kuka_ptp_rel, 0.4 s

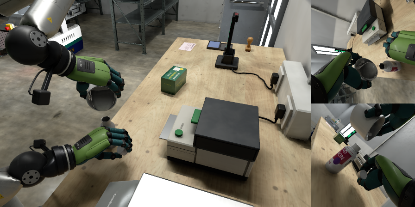R joints 40 17 -60 94 26 -21 4, 574 134 53, 51 47 -72, 30 69 66, 22, tips 16 28 124, 21 65 125, 4 65 125, -12 60 121, -27 62 109. L joints 114 28 -116 111 76 -105 97, 491 199 174, -24 42 -88, -87 -50 0, 70, tips 15 -8 125, 21 -92 126, 4 -92 126, -12 -91 122, -27 -93 108. Camera 804 -209 502, -28 75 -59, 94 34 -1

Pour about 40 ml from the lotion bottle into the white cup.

R: GRIP(6.5)
L: PTP_REL {A1 1.78, A2 -1.26, A3 -2.21, A4 -0.60, A5 1.64, A6 1.57, A7 -0.12}
L: GRIP(54.7)
L: SET_index({index_x 0.2, index_y 1.3, index_z -0.6})
